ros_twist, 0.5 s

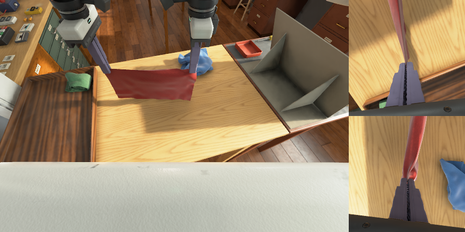R 515 -64 190, 0 0 -100, 100 0 0, 2. L 517 242 186, 0 0 -100, -100 1 0, 2. Base. Head 0 60. Camera 137 0 509, 50 0 -87, 0 -100 0

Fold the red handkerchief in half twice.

right_twist: {linear: {x: -0.088, y: -0.008, z: 0.020}, angular: {x: 0.01, y: 0.00, z: -0.02}}
right_gripper: {position: 0.000}
left_twist: {linear: {x: -0.088, y: -0.005, z: 0.007}, angular: {x: 0.00, y: 0.00, z: 0.00}}
left_gripper: {position: 0.000}
cmd_vel: {linear: {x: 0.000, y: 0.000}, angular: {z: 0.000}}
head: {pan: 0.00, tilt: 0.00}
